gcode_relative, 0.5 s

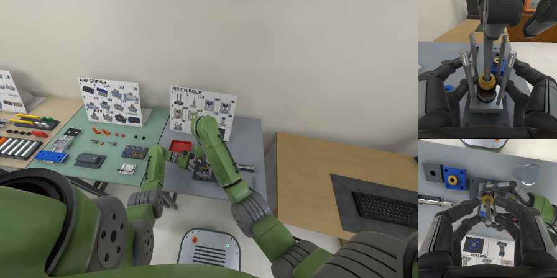R 441 77 183, 0 0 -100, -15 99 0, 22, tips 18 -19 147, 18 19 146, -18 20 147, -18 -20 147. L 459 82 103, 0 -97 -26, -100 0 0, 74, tips 18 45 147, 18 -45 147, -18 -22 147, -18 22 147. Base. Camera 106 12 839, 58 8 -81, 14 -99 0

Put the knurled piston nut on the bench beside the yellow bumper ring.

T1 G91 G1 X7.9 Y-12.7 Z-0.6 A-0.2 B-0.3 C49.1 S22.1
T2 G91 G1 X0.0 Y0.0 Z0.0 A0.0 B0.0 C0.0 S74.3
